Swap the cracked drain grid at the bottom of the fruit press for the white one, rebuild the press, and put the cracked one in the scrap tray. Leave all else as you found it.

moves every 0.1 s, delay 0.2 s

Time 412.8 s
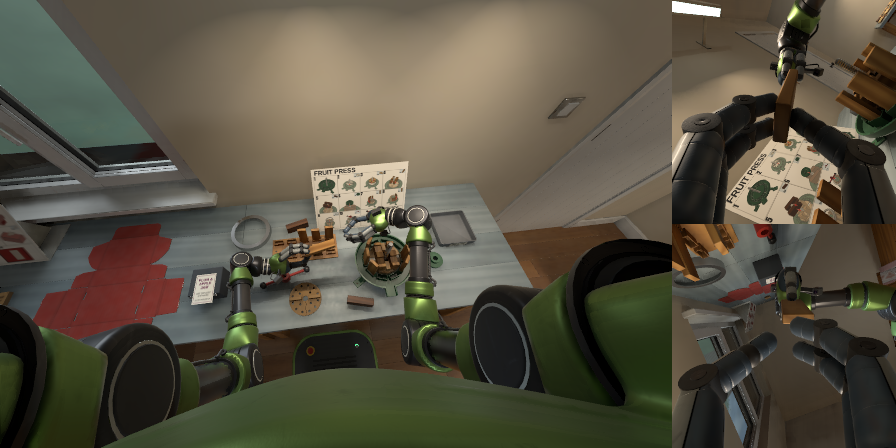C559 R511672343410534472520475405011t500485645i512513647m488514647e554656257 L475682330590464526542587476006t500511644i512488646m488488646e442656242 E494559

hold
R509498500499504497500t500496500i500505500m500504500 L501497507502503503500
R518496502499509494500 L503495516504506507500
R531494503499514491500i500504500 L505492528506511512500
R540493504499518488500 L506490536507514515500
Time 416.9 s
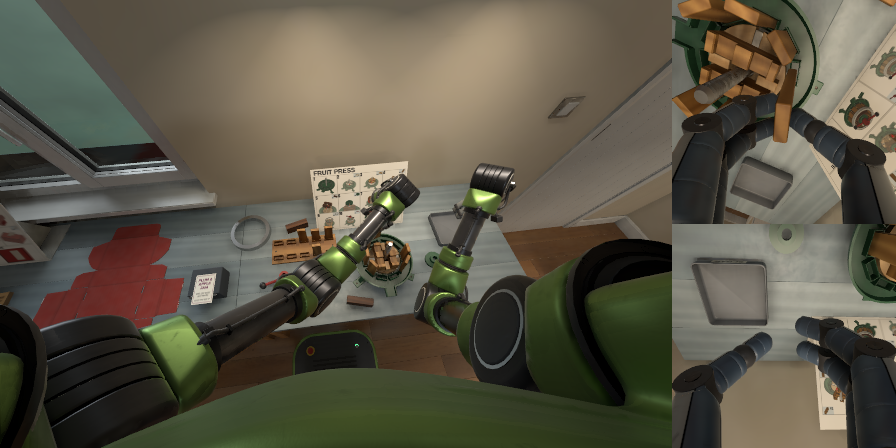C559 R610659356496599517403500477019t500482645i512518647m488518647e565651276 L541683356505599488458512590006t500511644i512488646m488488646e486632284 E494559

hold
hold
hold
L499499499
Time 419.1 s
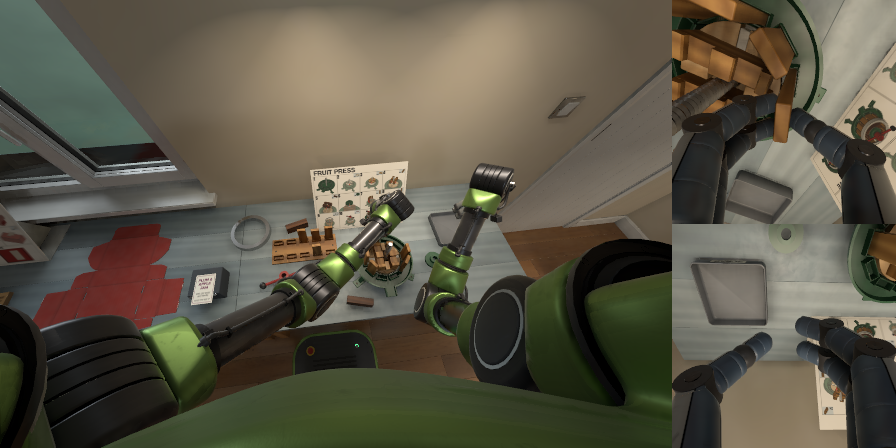C559 R610659356496599517403500477019t500482645i512518647m488518647e565651276 L541693356505599490459511591006t500511644i512488646m488488646e485633282 E494559

L499506499
L499506499
L499506499
Lt500484493i500518491m500518491
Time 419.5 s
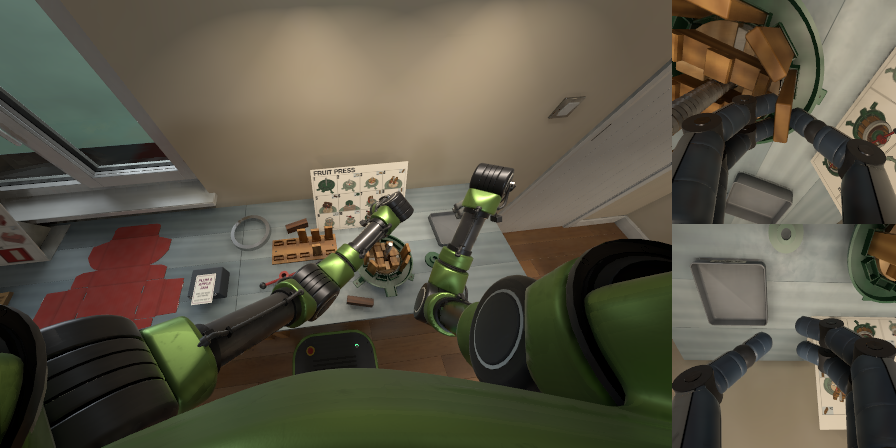C559 R610659356496599517403500477019t500482645i512518647m488518647e565651276 L541695356505599490459511591006t500511644i512488646m488488646e485633283 E494559

hold
hold
hold
Lt500491497i500509497m500509497
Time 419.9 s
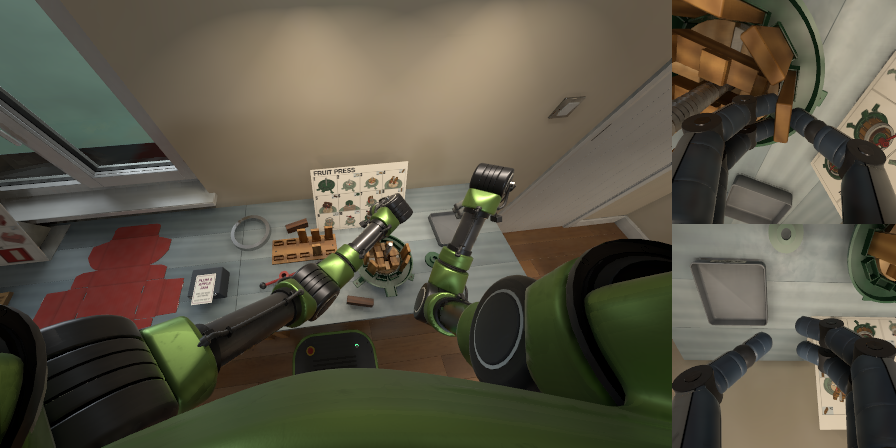C559 R610659356496599517403500477019t500482645i512518647m488518647e565651276 L541696356505599491459511591006t500512645i512489646m488489646e485633283 E494559

L499498498t500499500i500500501m500500501
Lt500501500i500498500m500498500
Lt500503499i500498499m500498499
L499497499t500504499i500497499m500497499
L499495499
L499485499t500503500m500497500
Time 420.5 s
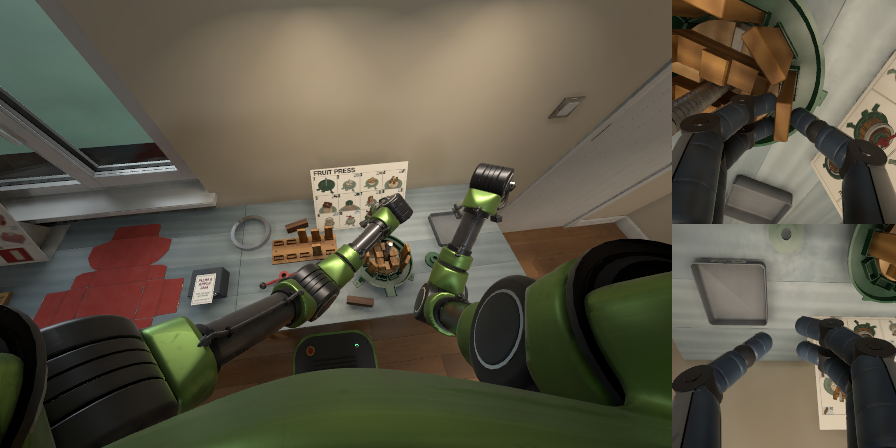C559 R610659356496599517403500477019t500482645i512518647m488518647e565651276 L541696356505599491459511591011t500514645i512486646m488486646e485633282 E494559

L499474499i500498500
L496461499500499500500t500502501
R497499499 L489452499500498500500
R485501500500496500500 L474449497501496500500
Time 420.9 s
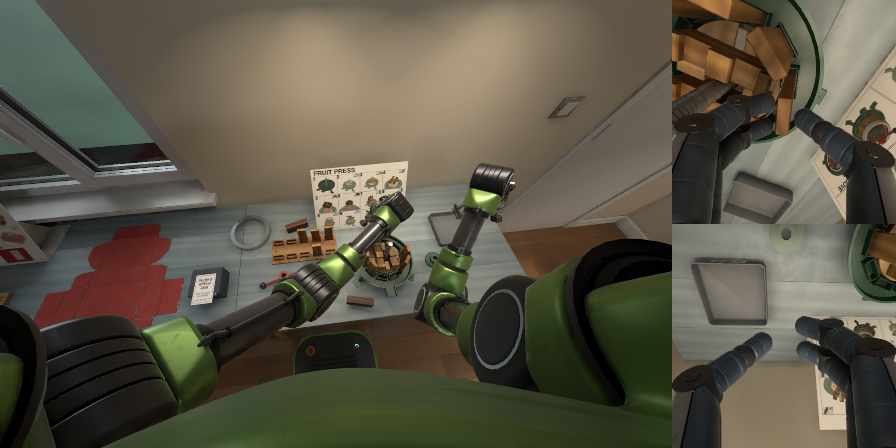C559 R610659356496599517403500477019t500482645i512518647m488518647e565651276 L541691356506599491459511591017t500518645i512484646m488483646e485634282 E494559

R470504501499491500500 L459450495501493499500m500499500
R452508503498485499500 L445458494502491499500
R438511504498481499500 L435467493502489499500i500499500
R430513505498478499500 L429476494502489499500
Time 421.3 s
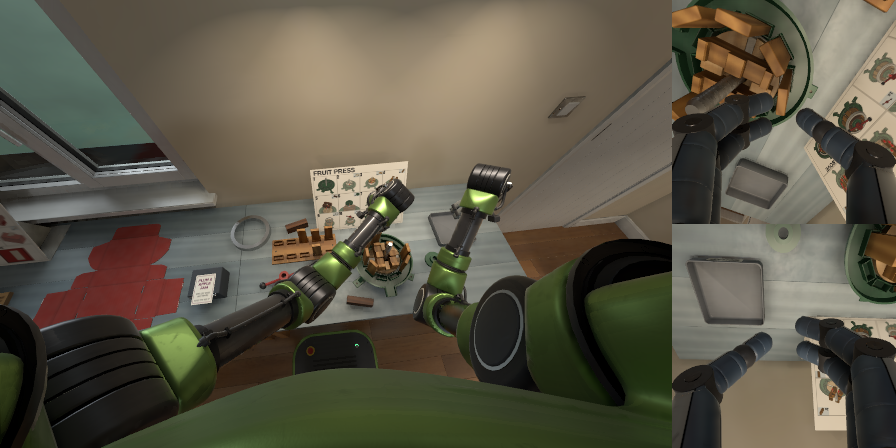C559 R605660356495599516404500472019t500482645i512518647m488518647e562652275 L533676355507599492455510589019t500519645i512483646m488483646e479637280 E494559

R427515505498477499500 L427482494502488500500
R427515505497477499500 L426487494502488500500
R428515505497477499500 L426490493502488500500
R427514504498477499500 L425493493502488500500
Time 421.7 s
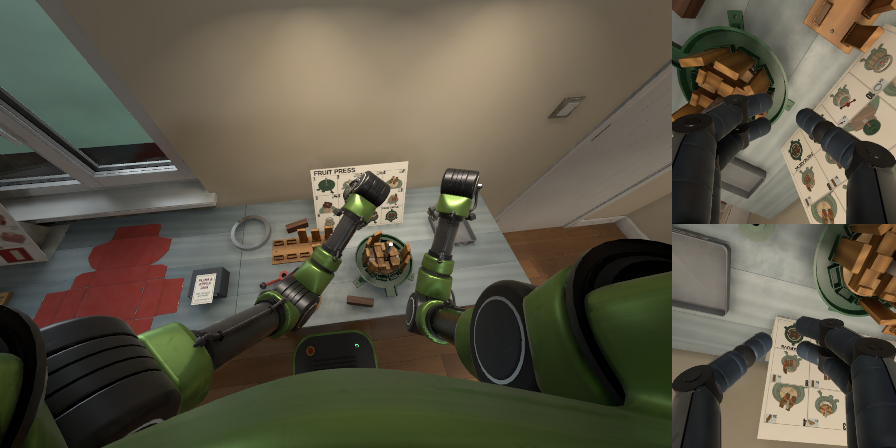C559 R584664358494599512413500451019t500482645i512518647m488518647e557653270 L513668354509600496445508583020t500519645i512482646m488482646e469644276 E494559

R426514504498477499500 L425494493502488500500
R425514505498477499500 L425495492502488500500
R425514505498477499500 L425495492503487500500
R425515505498477499500 L426495493503487500500
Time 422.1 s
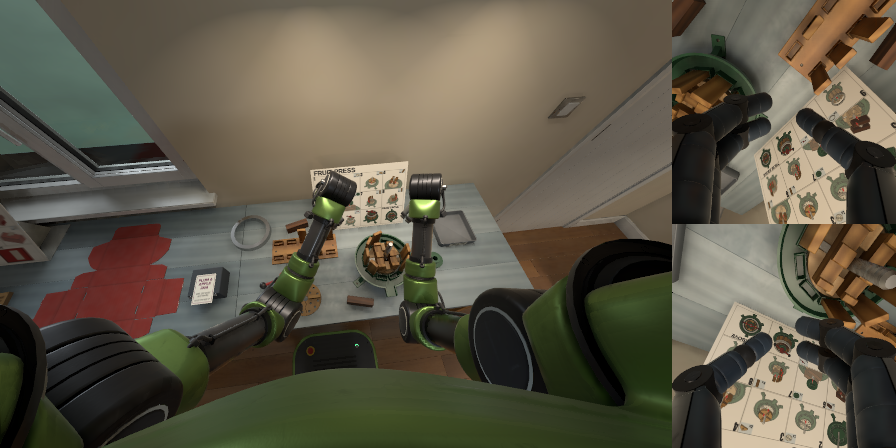C559 R562669360493599507428500431019t500482645i512518647m488518647e552654268 L490666353510600499434507575020t500519645i512482646m488482646e459649271 E494559

R425516504498477499500 L427495493503487500500
R425516503499477499500 L427495494502488500500
R425515503499477499500 L427495494502488500500
R425515503499476498500 L427494494503488500500
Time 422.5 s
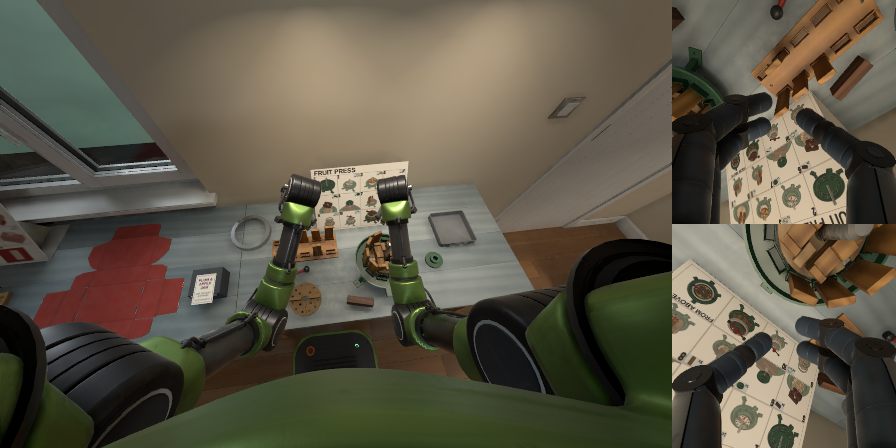C559 R539674362494600503447499415019t500482645i512518647m488518647e549654269 L467665351510599504425506565020t500519645i512482646m488482646e451652266 E494559

R425516503499476498500 L427494493503488501500
R426517502499477498500 L427493493503487501500
R427518503499477498500 L428493493503487501500
R428519504499477498500 L428494492503487501500
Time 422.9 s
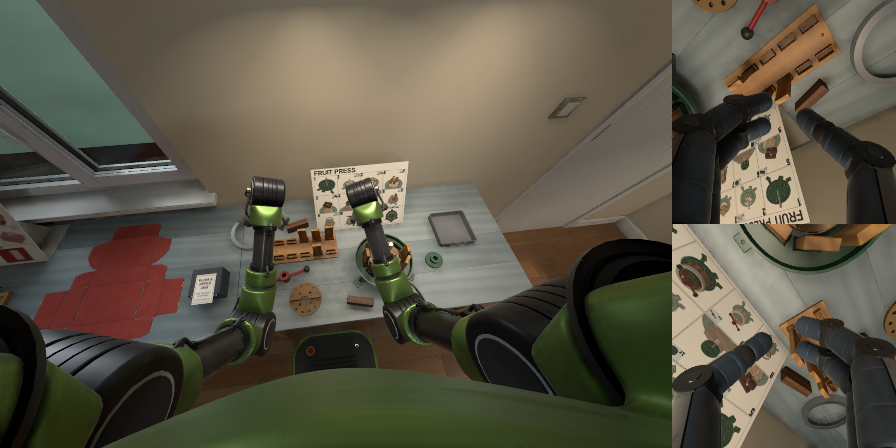C559 R516679364496600500470499405019t500482645i512518647m488518647e543652272 L444663350510599508417504555020t500519645i512482646m488482646e445653263 E494559

R428521505500477498500 L427494492503488501500
R431527505500478499500 L427493493503488501500
R436534504500480499500 L427493493502488501500
R452544503500485499500 L427494493502487501500
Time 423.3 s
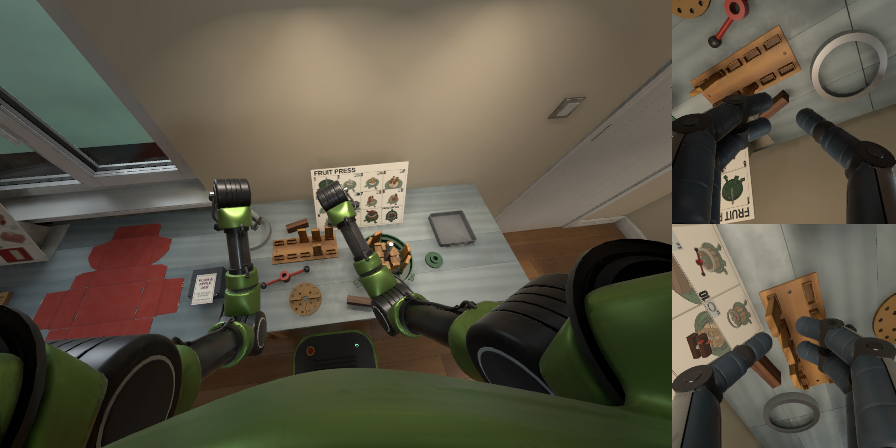C559 R493685366499600498494498400019t500482645i512518647m488518647e535650278 L422661348509599512410503544020t500519645i512482646m488482646e440653262 E494559

R469550501500490500500 L430495493502488502500
R485548500 L439495493502489502500
R495540499 L451495494502491502500
R500526499 L469496495
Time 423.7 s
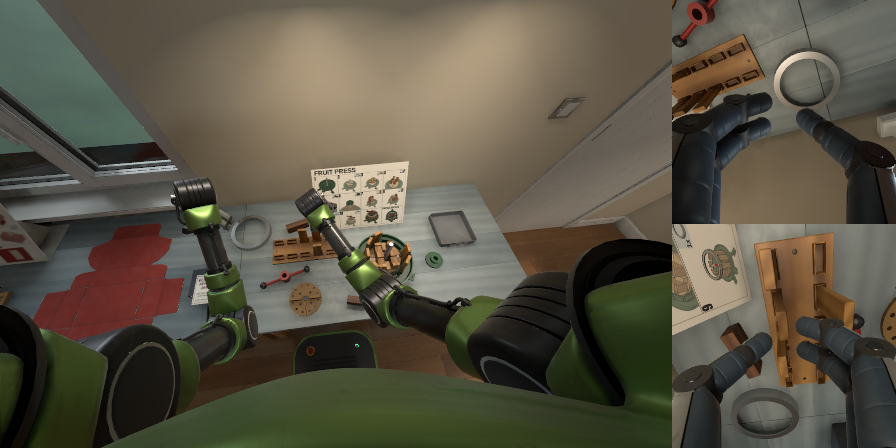C559 R479699367501600497511497401019t500482645i512518647m488518647e531647281 L399660347507599515405502532020t500519646i512482646m488482646e435652264 E494559

L484498497
R502505499501500500500
hold
R501500499
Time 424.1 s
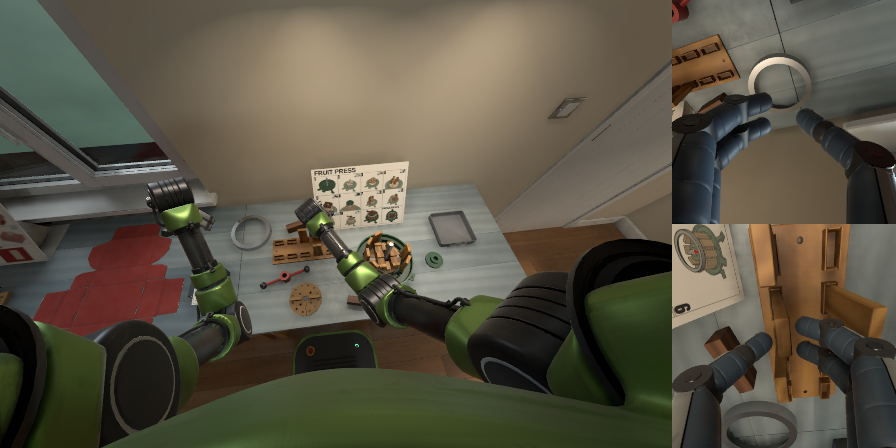C559 R478707367501600498512498401019t500482645i512518647m488518647e531647281 L389659346505598517403500526020t500519645i512482646m488482646e432651265 E494559

hold
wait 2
R502499499 L502499499
R503499499 L503498499
hold
